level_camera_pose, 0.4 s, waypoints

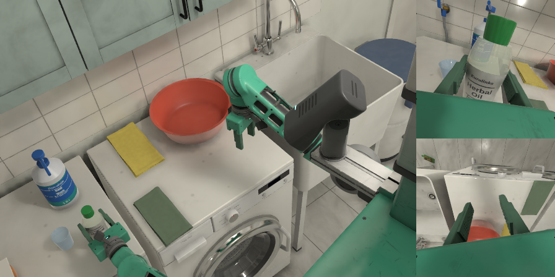R -7 1028 933, 0 100 1, -60 1 -80, 54. L -514 1155 765, -66 0 75, 75 0 66, 66. Base. Camera 1285, -9 73 68, 99 12 0
R498757483500600501440501420054 L371789441434500575575500566066 B500500500

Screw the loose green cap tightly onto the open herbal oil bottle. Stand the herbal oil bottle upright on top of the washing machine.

L371789441434500575575500566093
